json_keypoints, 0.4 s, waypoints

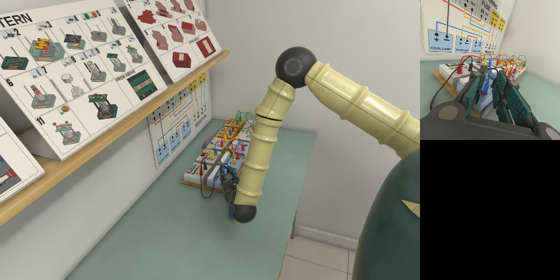R 749 -14 915, 88 -46 -9, -46 -89 0, 22. Base. Camera 14 616 1647, 69 -52 -51, -63 -77 -6
{"arm": {"points": [643.4, 41.0, 925.2, 759.1, 4.2, 914.9, 739.5, -33.2, 914.7]}, "base": [0.0, 0.0, 0.000]}

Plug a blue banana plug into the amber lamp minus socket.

{"arm": {"points": [600.6, 68.9, 1037.8, 703.8, 37.6, 980.1, 680.5, -3.5, 980.0]}, "base": [0.0, 0.1, 0.000]}
